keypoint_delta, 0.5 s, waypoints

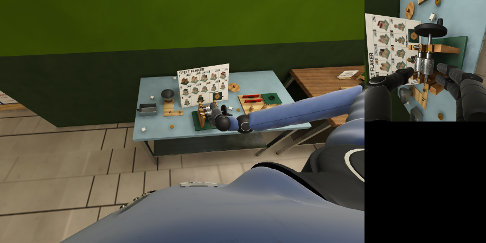R 198 734 539, 0 68 73, 10 73 -68, 52, tips 0 -38 177, 15 37 178, -15 37 178. Base. Camera 900, 0 84 54, 100 0 0

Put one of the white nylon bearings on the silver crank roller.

R512443512502541472492517461t500500500i500500500m500500500 B500500500
